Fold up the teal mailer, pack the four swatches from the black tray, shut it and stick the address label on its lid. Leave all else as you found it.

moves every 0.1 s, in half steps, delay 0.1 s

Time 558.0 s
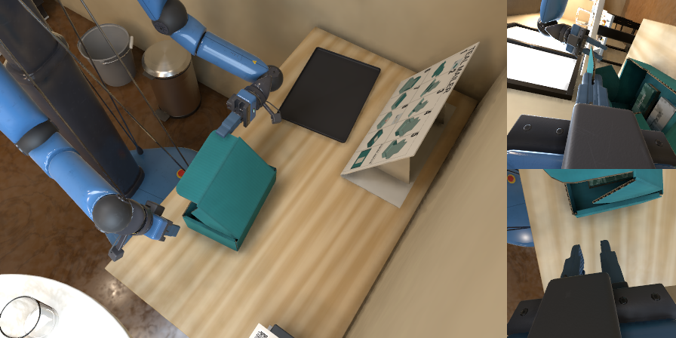C561 R441740343526594521586486452026e368696384 L471727401442500418497600501002e438692475

L498510502489500482500
L498510502489500482500
L498512502489500482500
L498512502489500482500
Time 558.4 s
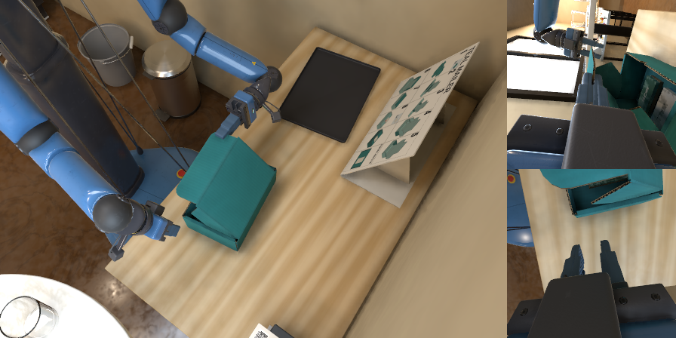C561 R441740343526594521586486452026e368696384 L470730401442502418511599494002e438692475

L500512502489500482500
L500512502490500480500
L500512502490500480500
L500512502489500482500
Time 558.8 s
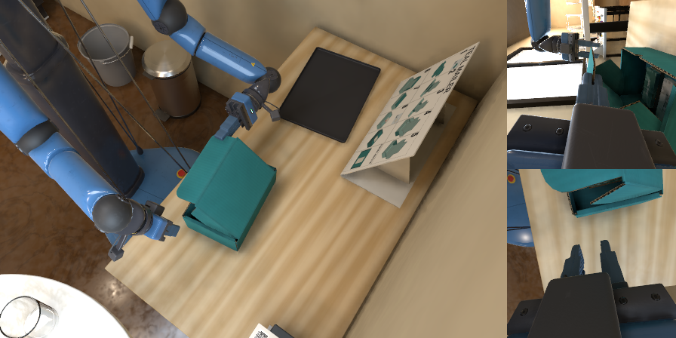C561 R441740343527594521586486452026e368696384 L470733402443504418525596487002e438692475

L500512502489500482500
L502512500488500479500
L502512500488500479500
L502512500490500480500
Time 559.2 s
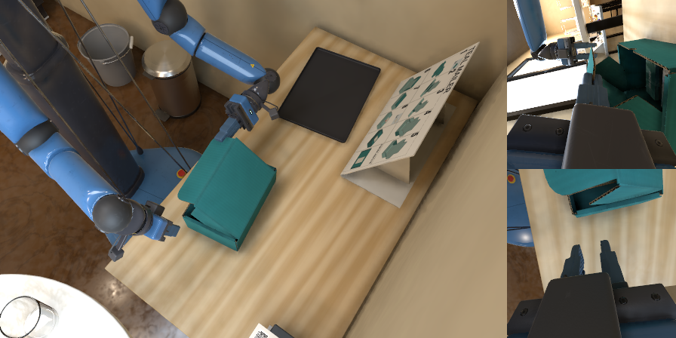C561 R441740343527594521586486452026e368696384 L469735402443506418539590480002e438691475

L502512500490500480500
L500512500488500479500
L502512500488500479500
L502510500488500479500
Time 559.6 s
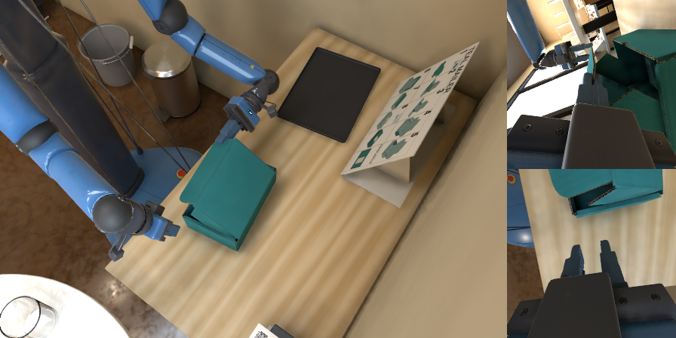C561 R441740343526594521586486452026e368696384 L470738402445509417553581473002e438691474

L502510500488500479500
L502510500488500479500
L502510500486500477500
L502510500488500477500
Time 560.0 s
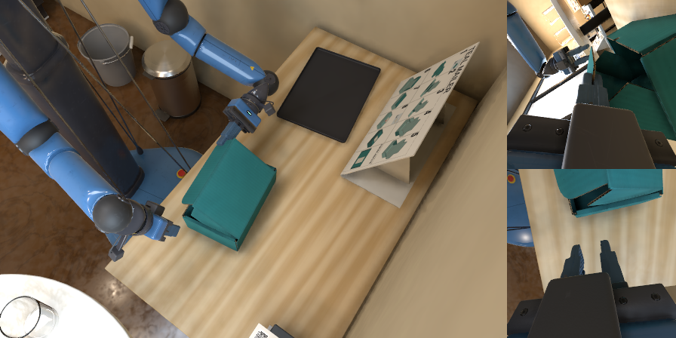C561 R441740343526594521586486452026e368696384 L470741401446510416564569467002e439691474

L500506500493500486500
hold
hold
R500498502500500500474 L500500502496500497500
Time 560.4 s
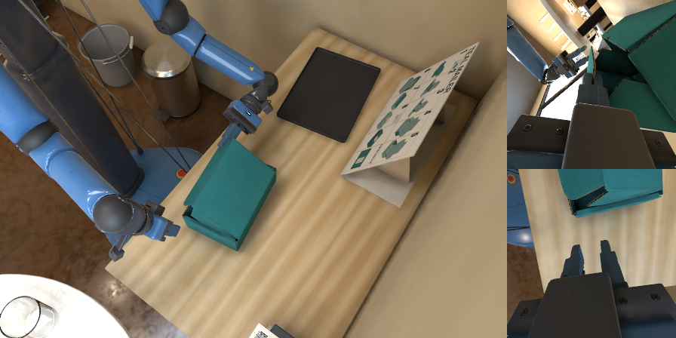C561 R441740343526594521586486452026e368696384 L470742401447511416570562465002e439691474

L500504502493500493500
R500500500 L500506502492500488500
L500508502491500484500
L500510500489500483500
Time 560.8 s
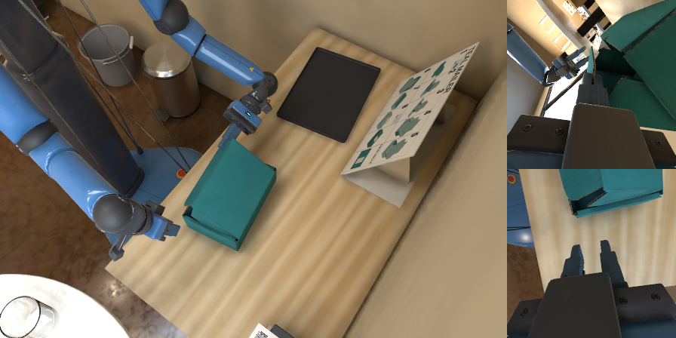C561 R441740343526594521586487452019e368696384 L470743401448512415574556463002e439691474

L500510500489500483500
L500510500489500483500
L498510502489500483500
L500510500489500482500
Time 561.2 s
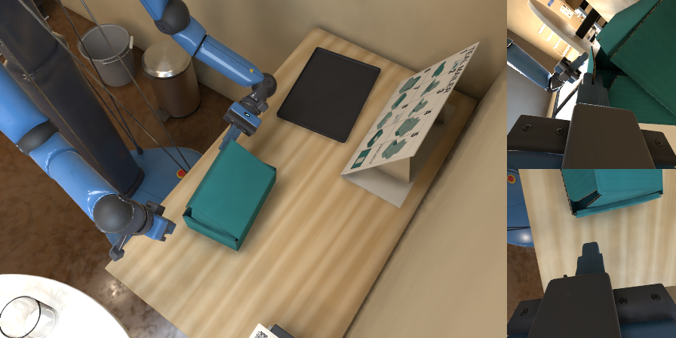C561 R441740343526594521586487452000e368696384 L471746401449513415580544459002e440691474

L500510500489500482500
L502508500491500484500
L500504500494500491500
hold
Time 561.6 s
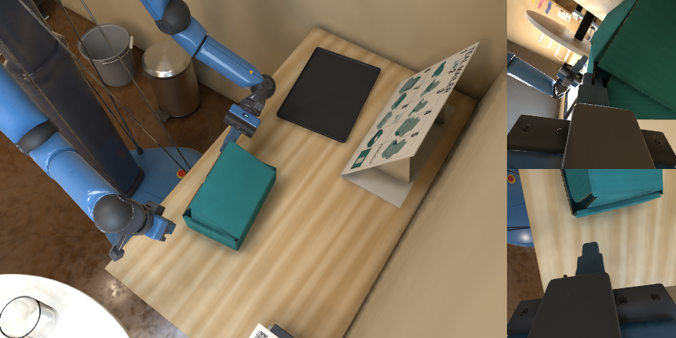C561 R441740343526594521586487452000e368696384 L471748401451514414585532457002e441691474

hold
hold
hold
L498498502
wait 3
